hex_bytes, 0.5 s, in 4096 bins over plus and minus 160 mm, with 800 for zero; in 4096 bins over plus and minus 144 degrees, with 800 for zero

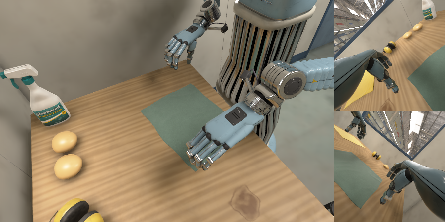R 14 526 724, -21 95 -22, -64 -30 -71, 79, tips 16 38 130, 25 133 127, 6 133 127, -11 134 122, -28 137 106. L 73 509 306, -1 100 0, 89 1 45, 78, tips 16 -38 130, 25 -133 127, 6 -133 127, -11 -134 122, -28 -136 106. Camera 644, -7 75 66, 100 9 0

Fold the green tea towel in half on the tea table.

92F78292F8777FC8589BD7FF8A08068007398007FF73B7FF8017397FF8017397FF9C4D5390780580B7C19927FE76E8088008C78007FF8C57FF8018C77FF8018CD802
